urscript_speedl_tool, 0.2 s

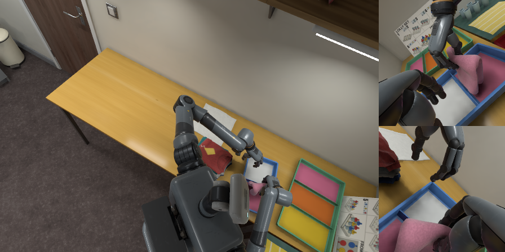R 566 1181 316, 0 100 0, 26 0 97, 5, tips 17 36 123, 24 56 124, 6 58 124, -13 52 121. L 485 1144 446, 0 100 0, -90 0 44, 55, tips 16 -11 124, 27 -82 125, 6 -83 125, -16 -83 121. Base. Camera 2115, 10 86 50, 99 -11 0

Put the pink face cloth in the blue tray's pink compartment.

speedl(in_tool([-0.001, -0.011, 0.015, -0.22, 0.00, 0.00]), a=5) # right
rq_move(255) # right
set_thumb([0.000, 0.000, 0.000]) # right
set_index([0.000, 0.000, 0.000]) # right
set_middle([0.000, 0.000, 0.000]) # right
set_ring([0.000, 0.000, 0.000]) # right
speedl(in_tool([0.000, 0.000, 0.000, 0.00, 0.00, 0.00]), a=5) # left
rq_move(108) # left
set_thumb([0.000, 0.000, 0.000]) # left
set_index([0.000, 0.000, 0.000]) # left
set_middle([0.000, 0.000, 0.000]) # left
set_ring([0.000, 0.000, 0.000]) # left
set_base([0.000, 0.000, 0.00])
